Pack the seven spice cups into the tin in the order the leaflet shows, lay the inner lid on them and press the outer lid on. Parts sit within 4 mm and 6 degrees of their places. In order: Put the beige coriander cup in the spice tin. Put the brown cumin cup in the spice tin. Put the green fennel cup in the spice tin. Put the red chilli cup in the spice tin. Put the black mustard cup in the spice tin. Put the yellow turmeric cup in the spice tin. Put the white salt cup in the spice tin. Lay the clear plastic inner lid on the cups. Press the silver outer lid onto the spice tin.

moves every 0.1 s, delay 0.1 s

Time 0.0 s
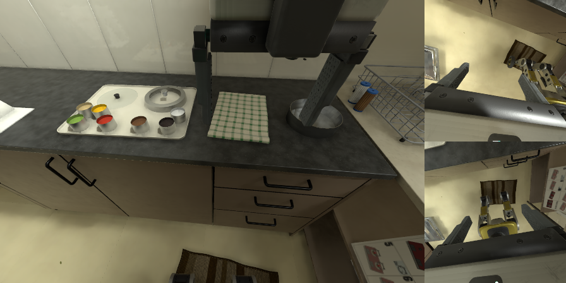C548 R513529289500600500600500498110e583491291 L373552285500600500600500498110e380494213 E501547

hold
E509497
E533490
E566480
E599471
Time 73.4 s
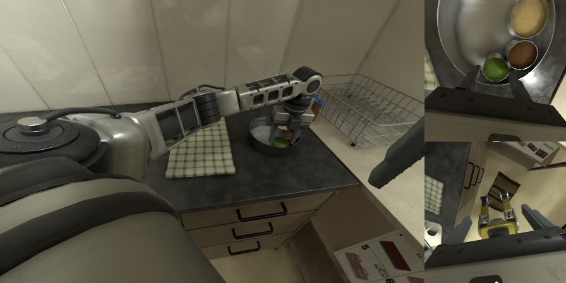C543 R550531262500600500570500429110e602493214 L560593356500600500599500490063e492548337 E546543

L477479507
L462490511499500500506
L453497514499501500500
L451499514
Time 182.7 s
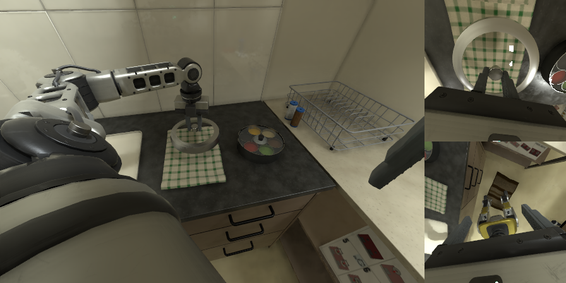C543 R550531262500600500570500429110e602493214 L484595371500600499600500493029e421538332 E546543

L545500503500505500500
L545500502500505499500
L545500502500505499500
L545500502500505500500
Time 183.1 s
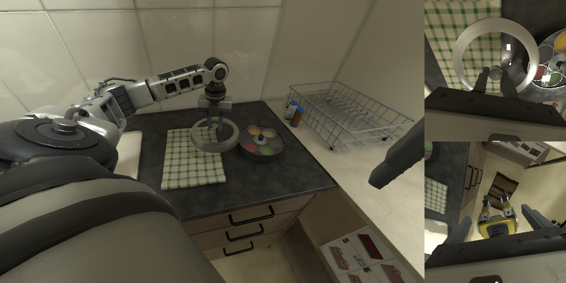C543 R550531262500600500570500429110e602493214 L504595372500600499599499486029e438548339 E546543

L546500502501505500500
L546500502501505500500
L545499503500505499500
L545499503500504499500
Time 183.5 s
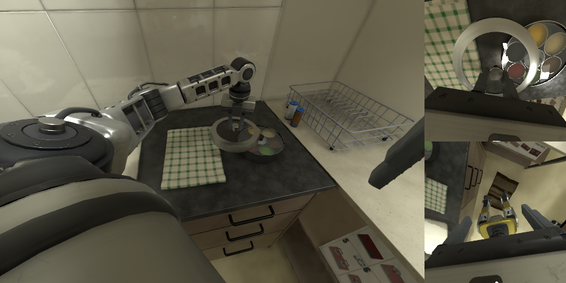C543 R550531262500600500570500429110e602493214 L523595374500600499598500479029e457552342 E546543

L545500503501504499500
L542500502501505500500
L536500501500504500500
L529499501500503500500
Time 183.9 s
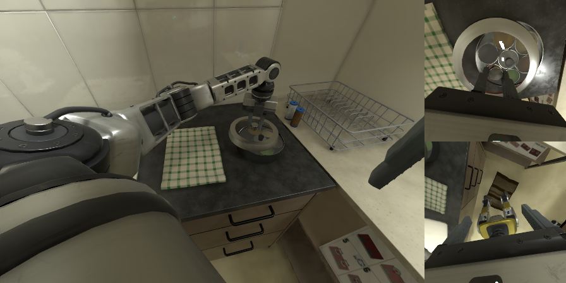C543 R550531262500600500570500429110e601493214 L543595375500600499596500472029e481550340 E546543

L522499502501502499500
L512499502501501499500
hold
hold
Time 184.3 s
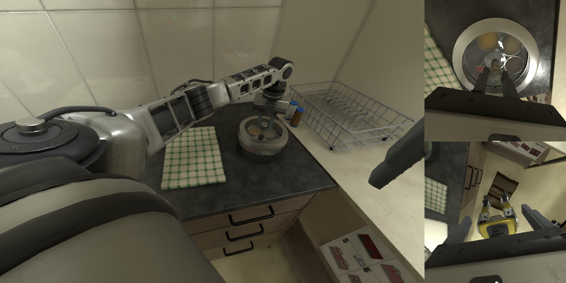C543 R550531262500600500570500429110e601493214 L549595375500600500595499470029e487548338 E546543

hold
hold
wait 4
L500501499
L500503499500500501500
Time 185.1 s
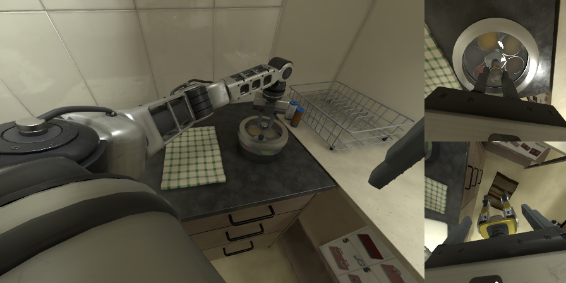C543 R550531262500600500570500429110e602493214 L549595375501600500595499470029e487548338 E546543

L500504499
L500505499
L500506499
L500506500
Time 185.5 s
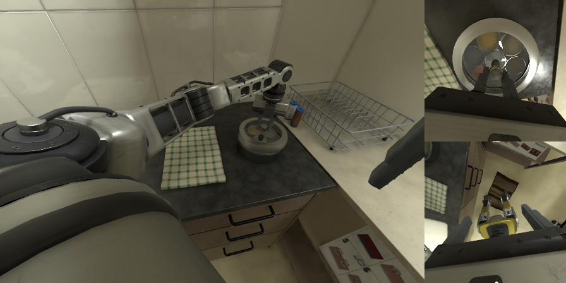C543 R550531262500600500570500429110e602493214 L549598375500600500595500470029e488549338 E546543

L500504500
L500503500
hold
L500500500500501501500
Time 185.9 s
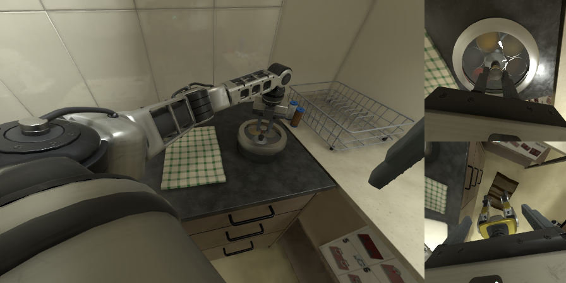C543 R550531262500600500570500429110e602493214 L549600375500600500595500470029e488550338 E546543

hold
L500499500500500500500
hold
hold
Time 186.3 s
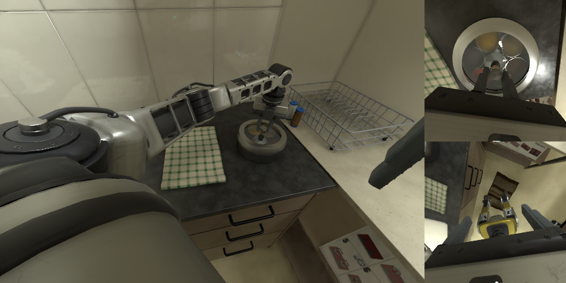C543 R550531262500600500570500429110e602493214 L549600375499600500595501469029e488549338 E546543

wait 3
L500500500
hold
L500501500
L500502500
L500503500
L500503500
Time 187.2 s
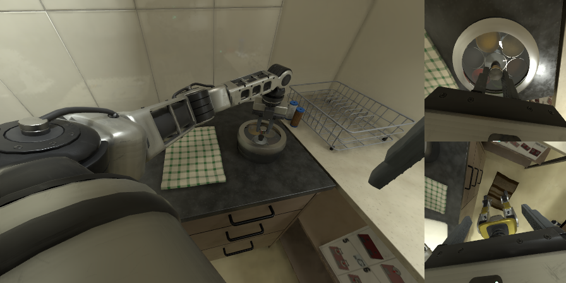C543 R550531262500600500570500429110e602493214 L549600375499600500595501469029e488550337 E546543

L500503499
L500502499
L500502500
hold
